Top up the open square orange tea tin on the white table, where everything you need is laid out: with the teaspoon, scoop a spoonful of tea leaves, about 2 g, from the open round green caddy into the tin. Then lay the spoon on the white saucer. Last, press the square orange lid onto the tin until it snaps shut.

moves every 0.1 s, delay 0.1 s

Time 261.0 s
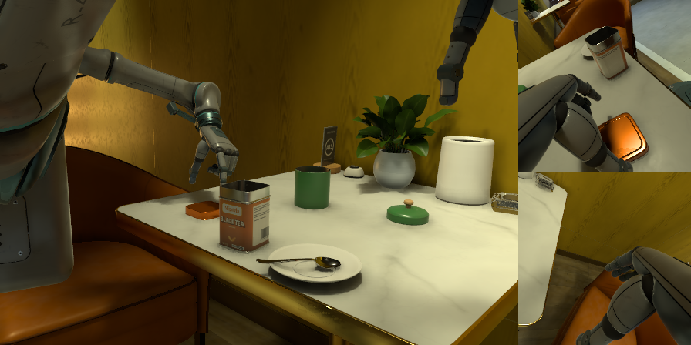C512 R559504358500600501595499531093t515490622i521603619m504605623r487605619l472602598e501475271 L471561491480596480430501571064t515510622i515397618m506464586r491469578l482468570e397492479

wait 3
Li501499500m500500501
Li503499500m500495509
Li505499501m499478527
Li506500500m499458533
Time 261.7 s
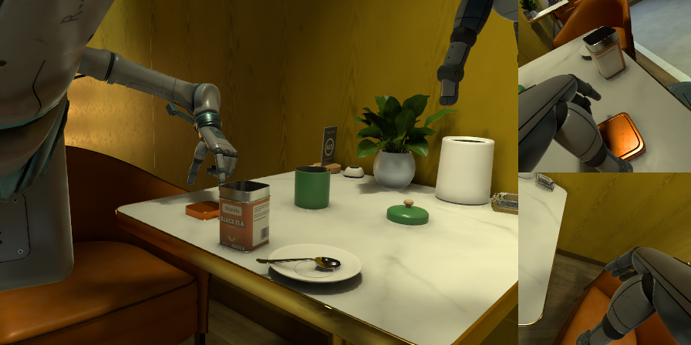C512 R559505358500600501595499531093t515490622i521603619m504605623r487605619l472602598e501475271 L471561491480596480430500571066t515510622i517396618m506462592r491469578l482468570e397492479

Li506500501m501438526
Lm501458513
Lm501474501
Lm501488499
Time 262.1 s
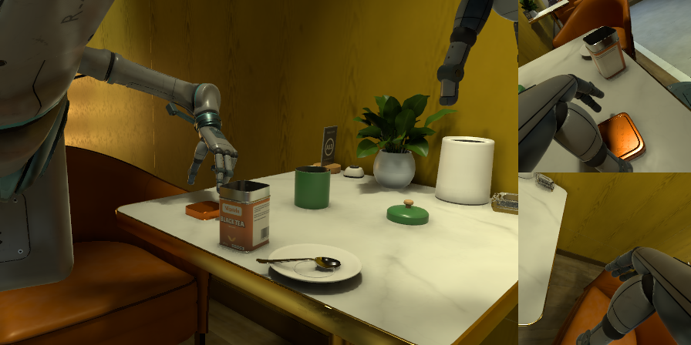C512 R559505358500600501595499531093t515490622i521603619m504605623r487605619l472602598e501475271 L471561491480596480430500571093t515510622i524396619m506404624r491469578l482468570e397492479

hold
L500503500
L501509500m500499500
L502515500
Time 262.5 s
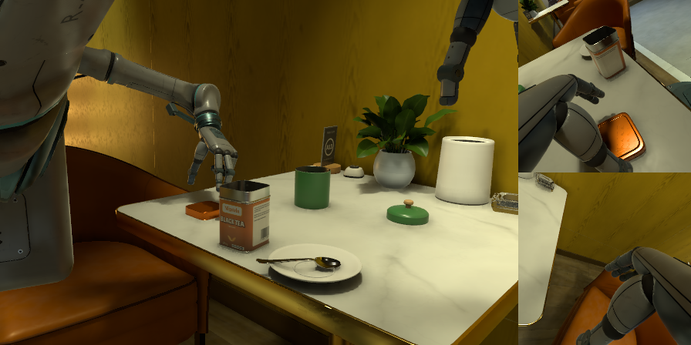C512 R559505358500600501595499531093t515490622i521603619m504605623r487605619l472602598e501475271 L471562491480596480430500571093t515510622i524396619m507395623r491469578l482468570e398492479

L502519500
L502520500
L501518500
L501515500
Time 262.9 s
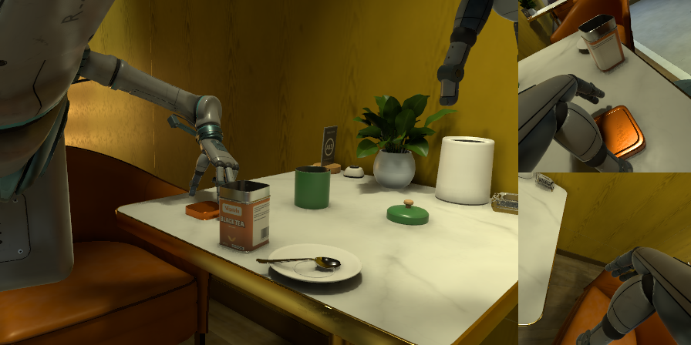C512 R559505358500600501595499531093t515490622i521603619m504605623r487605619l472602598e501475271 L472570491479596479430500571093t515510622i524396619m506395623r491469578l482468570e401493480

L501511500
L500507501
L500503500
hold
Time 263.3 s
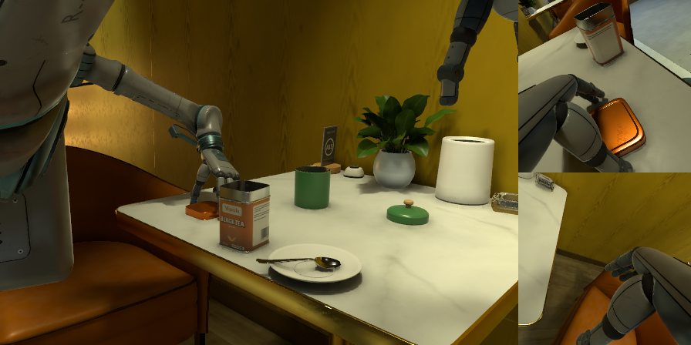C512 R559505358500600501595499531093t515490622i521603619m504605623r487605619l472602598e501475271 L472575491479596480430500571093t515510622i524396619m506395623r491469578l482468570e402494481

hold
hold
Lt500494500i500505501m500505500
hold
Lt500494500m500505500
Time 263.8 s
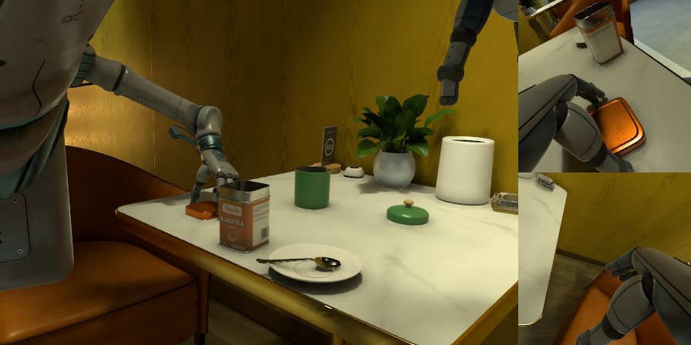C512 R559505358500600501595499531093t515490622i521603619m504605623r487605619l472602598e501475271 L472575491480596480430500571093t515507622i524399620m506397623r491469578l482468570e402494481

Lt500494500i500503501m500505500
Lt500495500i500513503m500505500
Lt500495500i500519503m500505500
Lt500495500i500515502m500505500
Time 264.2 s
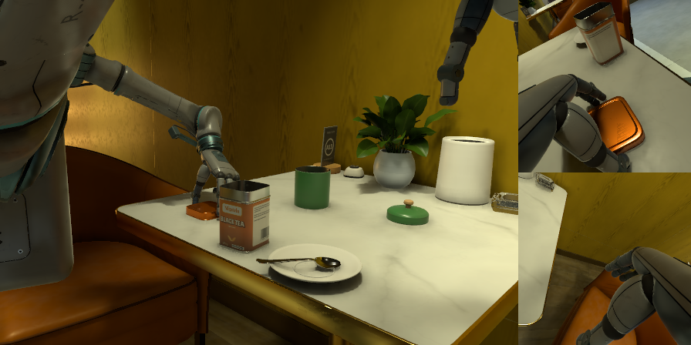C512 R559505358500600501595499531093t515490622i521603619m504605623r487605619l472602598e501475271 L472575491480596480430500571080t515501622i524407622m506404623r491469578l482468570e402494481

Lt500499500i500506501m500505500
Lt500499500m500505500
Lm500505500
Lt500493501i499507501m500502500
Lt501478500i498514501m500508500r500501497l501501498
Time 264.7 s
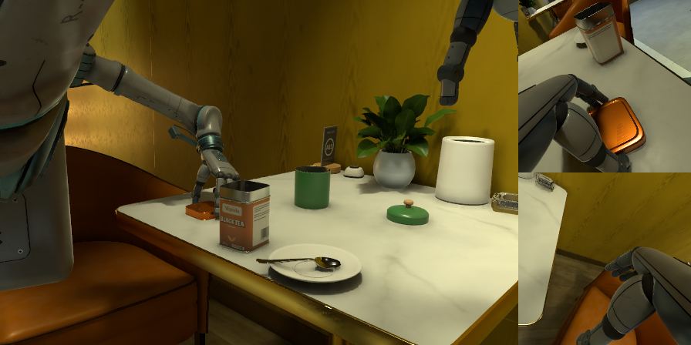C512 R559505358500600501595499531093t515490622i521603619m504605623r487605619l472602598e501475271 L472575491480596480430500571078t515502622i524410623m506409623r491469578l482468570e402494481

Lt502464497i498520500m500515498r500501496l501501496
L500499501t502460495i498522500m500517498r500501496l502501496
L499495501i498523500m500518498r500501496l502500496
L500486500500499500500r500501496l502500496
L501476498r500501496l501501496
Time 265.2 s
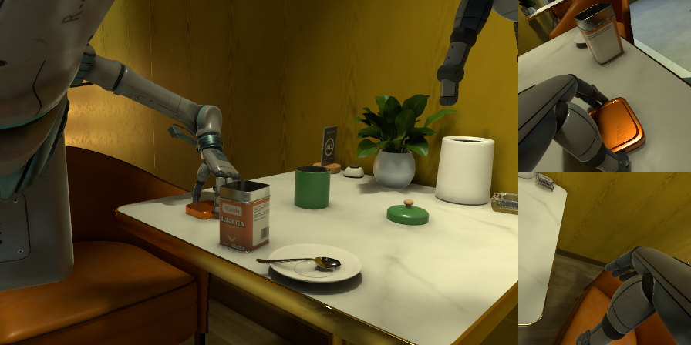C512 R559505358500600501595500531093t515490622i521603619m504605623r487605619l472602598e501475271 L472573492480596480430500571075t515500622i524410622m506410623r491470574l483469565e401494480

L505468493500499501500i498524500r500501496l500501496
L511462486500498501500m499518498r500501496l500501496
L516460478500498500500
L520461473500497500500r500501496
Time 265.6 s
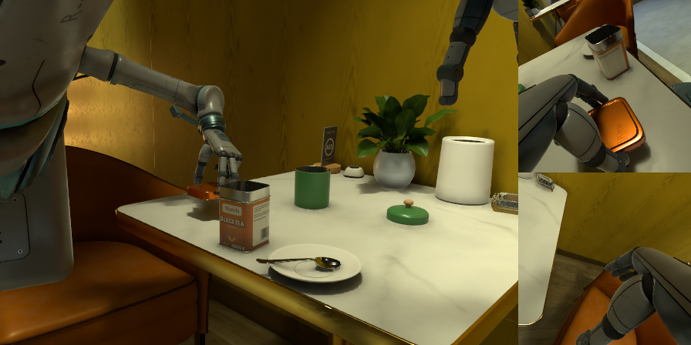C512 R559505358500600501595499531093t515490622i521603619m504605623r487605619l472602598e501475271 L476558487480596479428500569075t515500623i524410622m506409623r492471570l483470559e397490479

L523465469499496500500r500500496l500499498
L525470465499496500500
L526475462500496500500
L527479460500495500500r500500497
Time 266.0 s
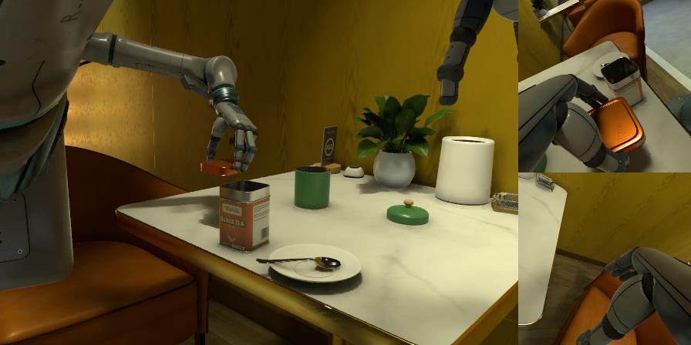C512 R559505358500600501595499531093t515490622i521603619m504605623r487605619l472602598e501475271 L486543473481596478424499565075t515500623i524410622m506409623r492472566l483469557e399484477

L528486460499495500500
L527496462499496499500
L524503467500496499500
L518506477500497499500e514492496
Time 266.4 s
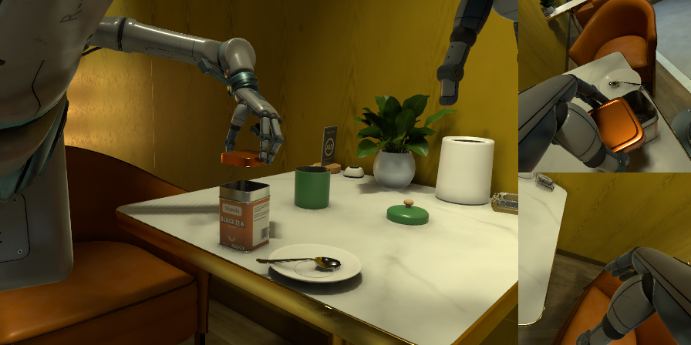C512 R559505358500600501595499531093t515490622i521603619m504605623r487605619l472602598e501475271 L498539456482596477420499560075t515500623i524410622m506409623r492472565l483469556e407478476

L511505486499498499500
L505503495
L501501499
hold
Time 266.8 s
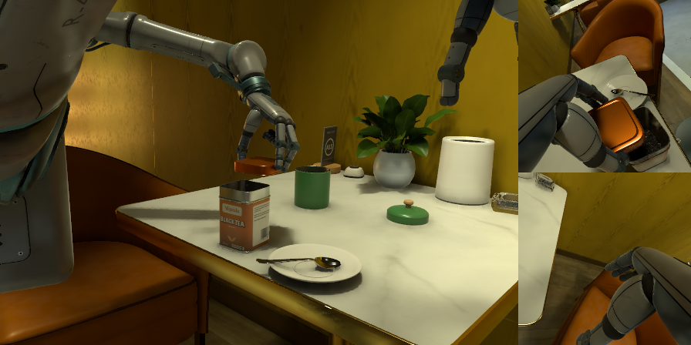C512 R559505358500600501595499531093t515490622i521603619m504605623r487605619l472602598e501475271 L503540450483596476419500558075t515500623i524410622m506409623r492472565l483469556e409477475

hold
L496502498
L493503495
L489504492500501499500
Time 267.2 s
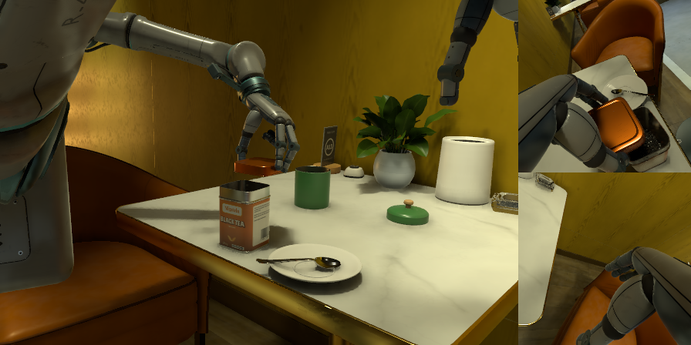C512 R559505358500600501595499531093t515490622i521603619m504605623r487605619l472602598e501475271 L502541450483596476419500558075t515500623i524410622m506409623r492472565l483469556e408477475

L487505490
L488506490499501499500
L490507492
L494507496
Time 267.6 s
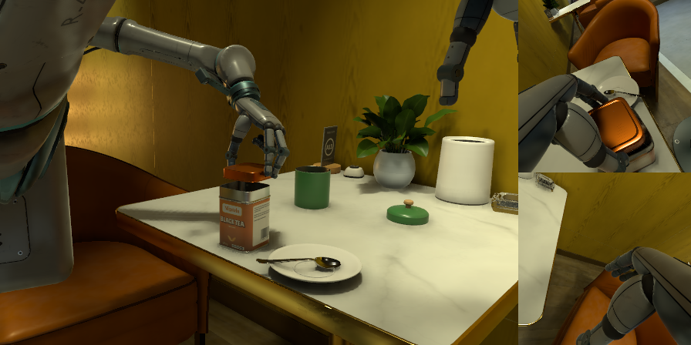C512 R559505357500600501595499531093t515490622i521603619m504605623r487605619l472602598e501475271 L497543446484596476419502559075t515500623i524410622m506409623r492472565l483469556e402480476

L498505499
L500503500
hold
hold
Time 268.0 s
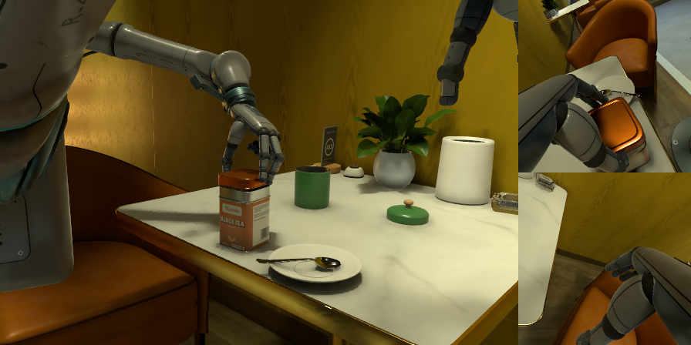C512 R559505358500600501595499531093t515490622i521603619m504605623r487605619l472602598e501475271 L496545445484596475419502559075t515500623i524410622m506409623r492472565l483469556e402480476

hold
L501502501t501463495r500499498
L501504501
L501505501
L501505501
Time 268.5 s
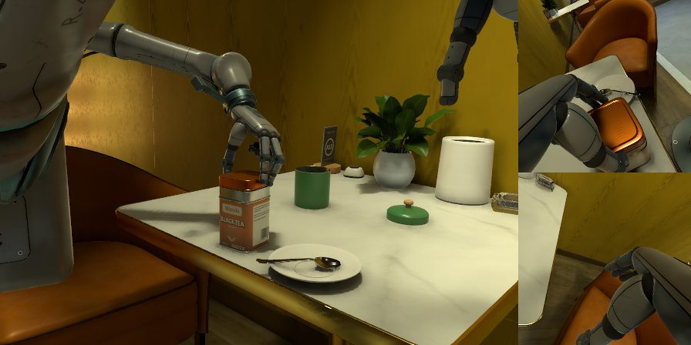C512 R559505358500600501595499531093t515490622i521603619m504605623r487605619l472602598e501475271 L496546445484596475420502559075t514500623i524410622m506409623r492471564l483469556e403481476

L500506501
L500500500
hold
hold
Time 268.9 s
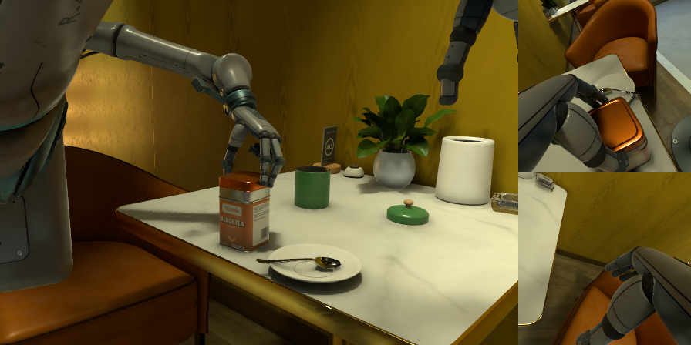C512 R559505357500600501595499531093t515490622i521603619m504605623r487605619l472602598e501475271 L496546445484596476420501559075t514500623i524410622m506409623r492471564l483469556e403480476

hold
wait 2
L500501501
L500502501
hold
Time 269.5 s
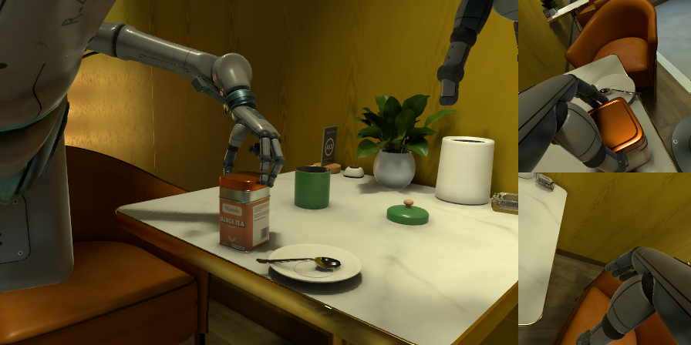C512 R559505357500600501595499531093t515490622i521603619m504605623r487605619l472602598e501475271 L496546445484596476419502559075t514500623i524410622m506409623r492471564l483469556e403481476

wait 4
L498501500
L497500500
hold
hold
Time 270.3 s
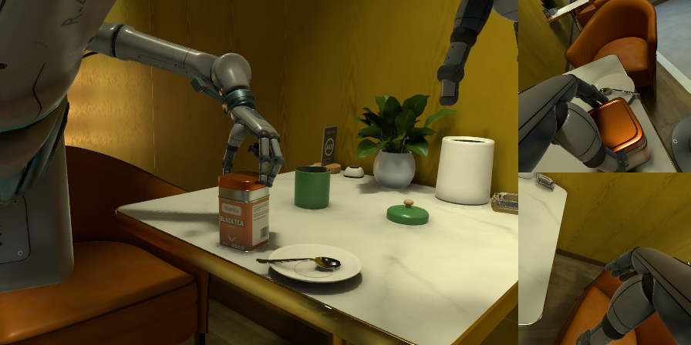C512 R559505358500600501595499531093t515490622i521603619m504605623r487605619l472602598e501475271 L495546445484596476419502559075t514500623i524410622m506409623r492471564l483469556e402481476

hold
hold
hold
L500501501
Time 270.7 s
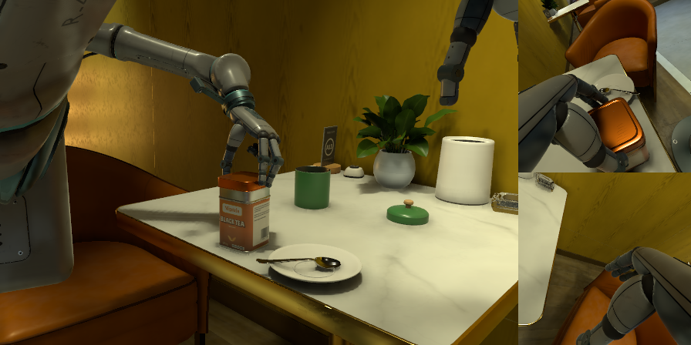C512 R559505358500600501595499531093t515490622i521603619m504605623r487605619l472602598e501475271 L495546445484596475419502559075t514500623i524410622m506409623r492471564l483469556e402481476

L501503501
L501504500
L501506500
L500507500
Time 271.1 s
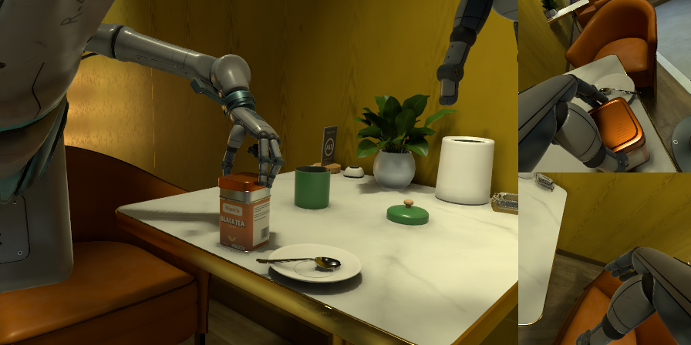C512 R559504357500600501595499531093t515490622i521603619m504605623r487605619l472602598e501475271 L496547445485596475420502559075t514500623i524410622m506409623r492471564l483469556e402481477

L500500501
hold
hold
hold
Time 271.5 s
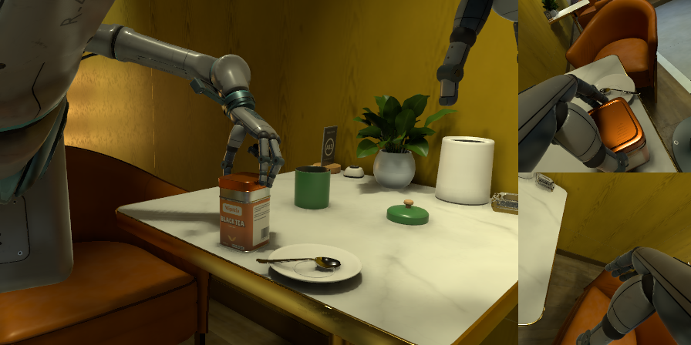C512 R559505358500600501595500531093t515490622i521603619m504605623r487605619l472602598e501475271 L496547446484596475419502559075t514500623i524410622m506409623r492471564l483469556e402481477

hold
hold
L500500500
L500501500
hold
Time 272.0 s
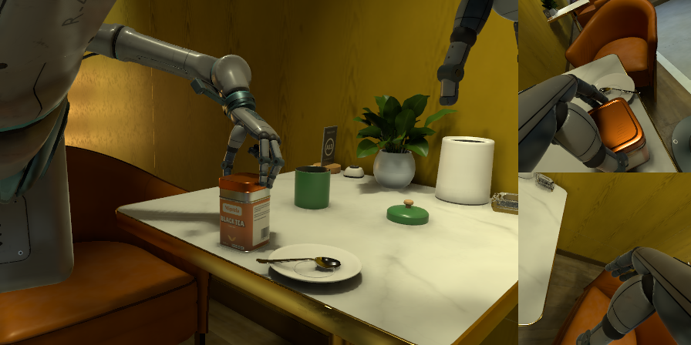C512 R559505358500600501595499531093t515490622i521603619m504605623r487605619l472602598e501475271 L496547446484596475419502559075t514500623i524410622m506409623r492471564l483469556e403481477

hold
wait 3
L501498500
L502497501t503463495
hold
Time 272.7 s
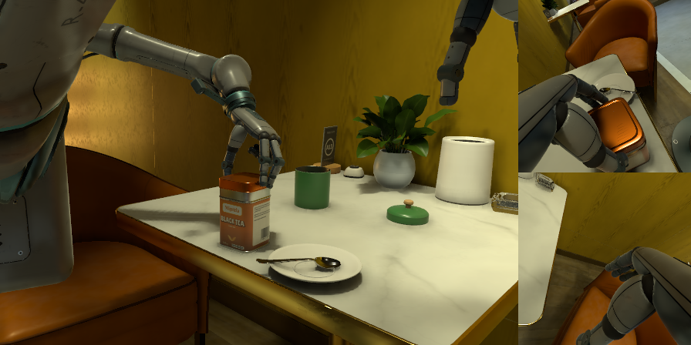C512 R559505358500600501595499531093t515490622i521603619m504605623r487605619l472602598e501475271 L496546446484596475419502559075t514500623i524410622m506409623r492471564l483469556e403481476

hold
hold
L500501499
L500503499
L500505499
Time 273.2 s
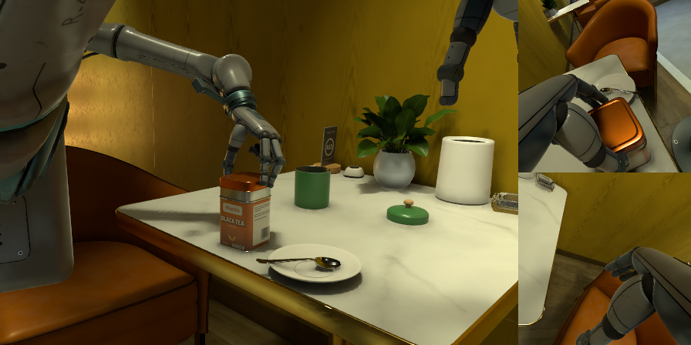C512 R559505358500600501595499531093t515490622i521603619m504605623r487605619l472602598e501475271 L496547446484596475419502559075t515500623i524410622m506409623r492471564l483469556e403481477

L500506499
L500505500
L500505500
L500505500
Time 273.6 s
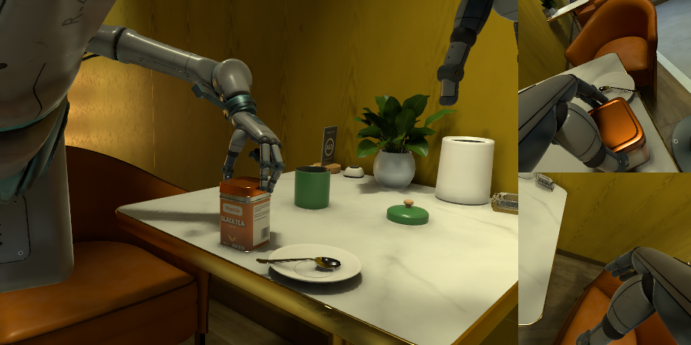C512 R559505358500600501595499531093t515490622i521603619m504605623r487605619l472602598e501475271 L496549445484596475419502559075t515500623i524410622m506409623r492471564l483469556e404482477

L500505500
L500505500
L500500500
hold
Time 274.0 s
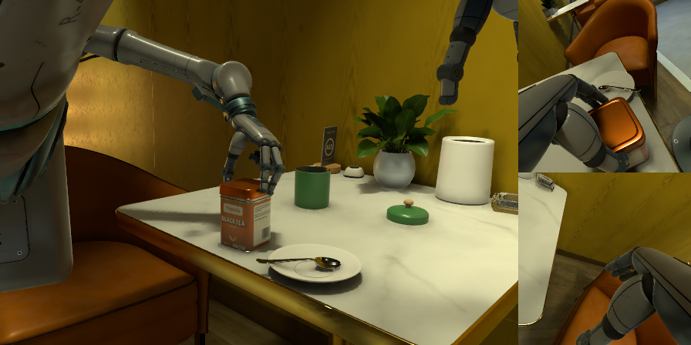C512 R559505357500600501595499531093t515490622i521603619m504605623r487605619l472602598e501475271 L496550445484596476420502559075t515500623i524410622m506409623r492471564l483469556e404481477

hold
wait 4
L500502500
L500503500
L500504500
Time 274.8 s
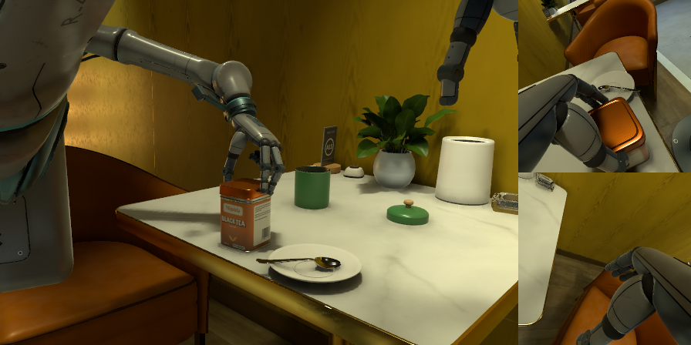C512 R559505357500600501595499531093t515490622i521603619m504605623r487605619l472602598e501475271 L496550445484596476419502559075t515500623i524410622m506409623r492471564l483469556e404482477

L500505500
L500505500
L500506500t500463495i499524500
L500507500
L500507500
L499508500
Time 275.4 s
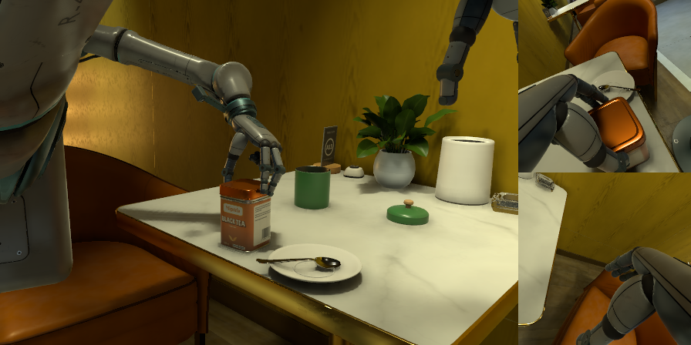C512 R559504357500600501595499531093t515490622i521603619m504605623r487605619l472602598e501475271 L496550446484596476419502559075t515500623i525410622m506409623r492471564l483469556e404482477

L499509500
hold
Lt502462495i497524500
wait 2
L501501501500500500500
hold
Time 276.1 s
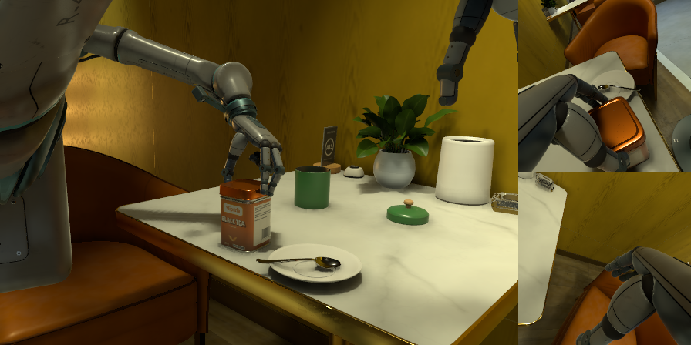C512 R559505357500600501595499531093t515490622i521603619m504605623r487605619l472602598e501475271 L496550446483596476420501559075t516500623i524410622m506409623r492471564l483469556e404481477

hold
hold
L500500500500500500500
hold
hold
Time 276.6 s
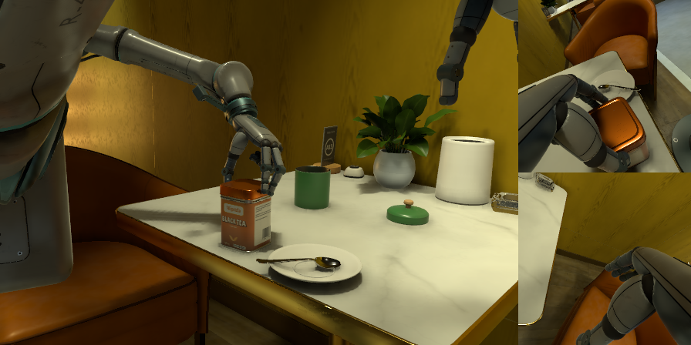C512 R559505358500600501595499531093t515490622i521603619m504605623r487605619l472602598e501475271 L496550446483596476420501559075t516500623i524409622m506409623r492471564l483469556e404481477

hold
hold
L500502500t500478499i499513501m500510499r500500499
L499506500t500498500i500501500m500501500r500500499
L499509500499500499500t500502500i500498500m500498500r499500500
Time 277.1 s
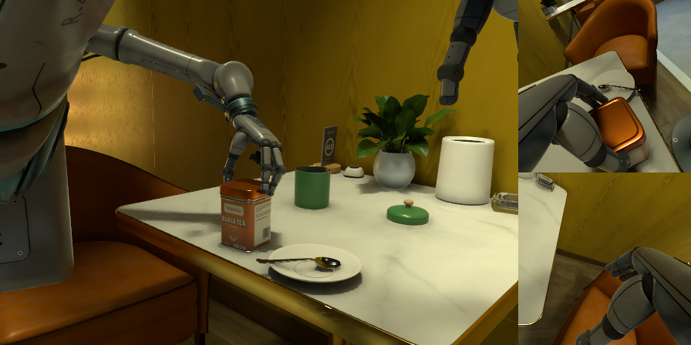C512 R559504357500600501595499531093t515490622i521603619m504605623r487605619l472602598e501475271 L496550446484596476419501559077t517500623i524408622m506409623r492471564l483469556e404481477

Lt500504500i500497499m500496500r499500500
Lt499505500i500494499m500495500r500500503l500500502
Lt499503500r500499505l500500505
L499500499t499505499i499491497m500492500r500499506l500500510
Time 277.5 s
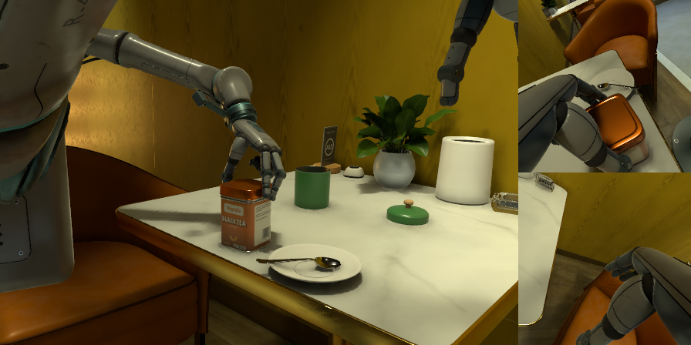C512 R559505358500600501595500531093t515490622i521603619m504605623r487605619l472602598e501475271 L496552446484596475420502559087t516505622i524402621m506404623r492471567l483469558e404483477

Lt499502500i500495499l500500506
Li500498499r500499503l500500506
Lr500499503l500500505
hold
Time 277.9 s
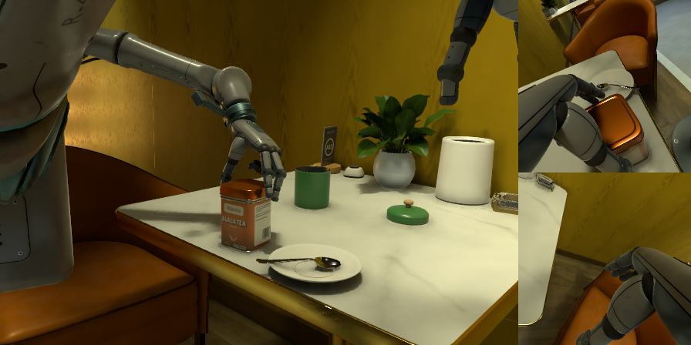C512 R559505358500600501595499531093t515490622i521603619m504605623r487605619l472602598e501475271 L496552445484596475420502559093t515508622i524398620m506398623r492470573l482469566e404483477

L500498500r499499503
L501492501r499499503l500499502
L501481501
L497473499l500499502
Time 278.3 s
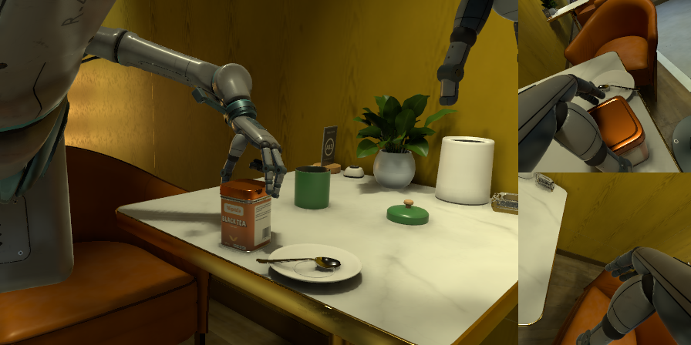C512 R559505358500600501595500531093t515490622i521603619m504605623r487605619l472602598e501475271 L496548446484596475420502559093t515508622i524399619m506397623r491468577l482469569e403481477

L488471496l500499502
L479470492e473511500
L470470487e466530504
L469474486e469539505
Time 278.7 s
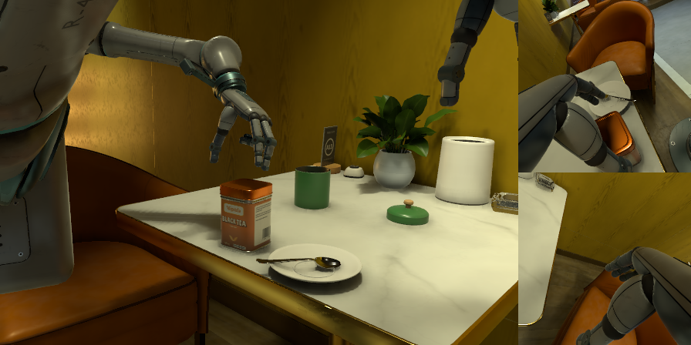C512 R559505357500600501595500532093t515490622i521603619m504605623r487605619l472602598e501475271 L488535442485596475419502559093t515508622i524399619m506397623r491468578l481468570e392487477

L474480489e478535503
L484488493e489522501
L493495497
hold
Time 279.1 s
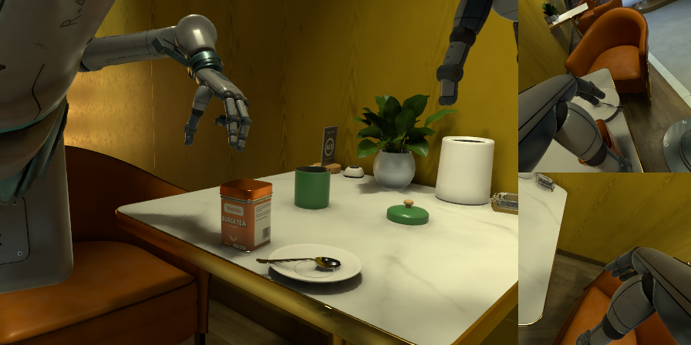C512 R559505357500600501595499531093t515490622i521603619m504605623r487605619l472602598e501475271 L480529439485596475419502559093t515508622i524399619m506397623r491468578l481468570e385498477

hold
hold
hold
hold
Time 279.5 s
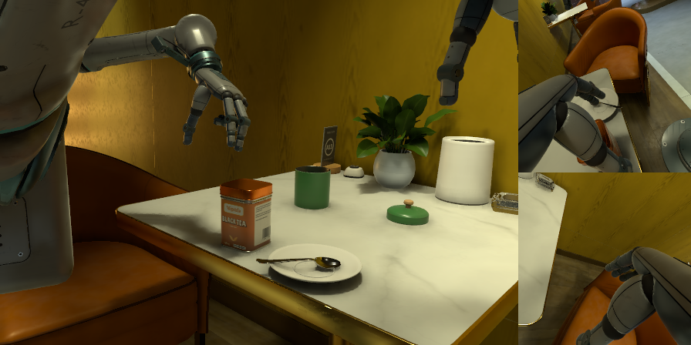C512 R559505358500600501595499531093t515490622i521603619m504605623r487605619l472602598e501475271 L480529439484596475419502559093t515508622i524399619m506397623r491468578l481468570e385498477

hold
hold
hold
hold
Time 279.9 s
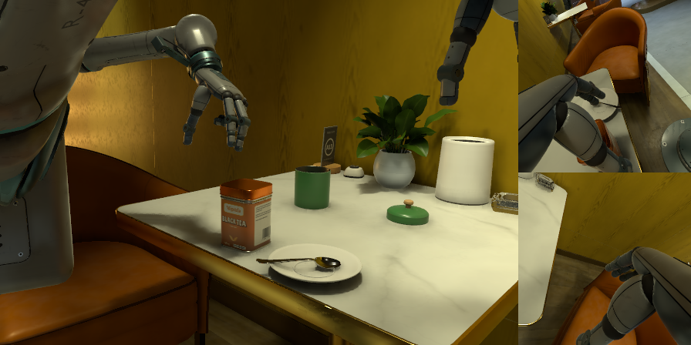C512 R559505358500600501595499531093t515490622i521603619m504605623r487605619l472602598e501475271 L480529439484596475420502559093t515508622i524399619m506397623r491468578l481468570e385498477

hold
hold
hold
hold
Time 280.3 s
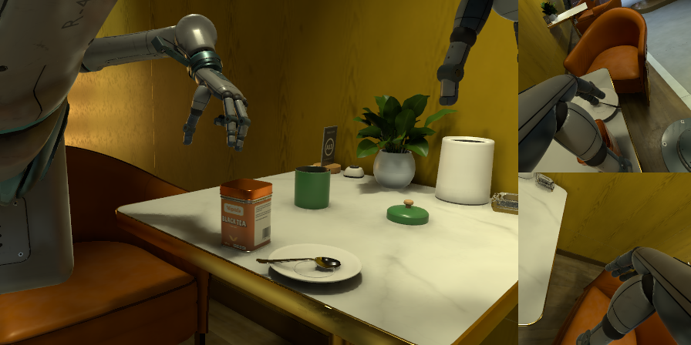C512 R559505358500600501595499531093t515490622i521603619m504605623r487605619l472602598e501475271 L480529439484596475420502559093t515508622i524399619m506397623r491468578l481468570e385498477

done
